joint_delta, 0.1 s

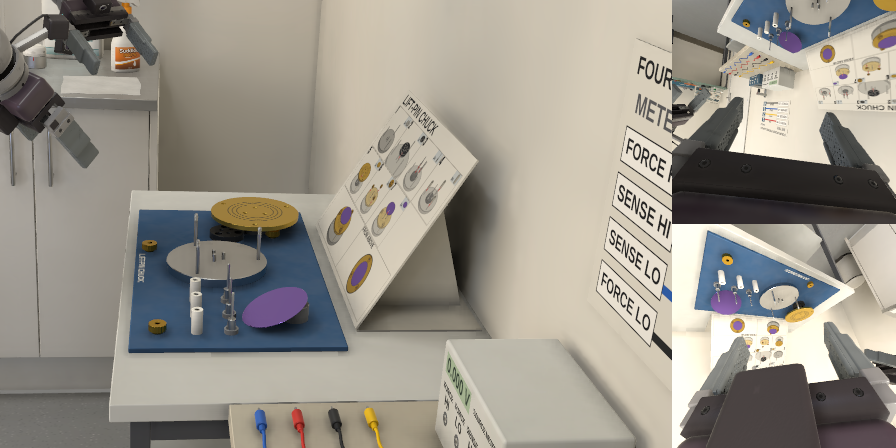R joints 56 0 43 132 68 44 15, 259 -228 280, 42 54 -73, -70 71 11, 94. L joints 24 -1 49 133 -78 -60 -5, 326 99 320, 51 -70 -50, 83 56 6, 94. Torso joints 919. Base. Camera 384 -1461 642, 18 92 -35, 98 -16 8

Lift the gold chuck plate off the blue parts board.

R502501492506498500501500 L498498495504500500503500 T473 B500500500
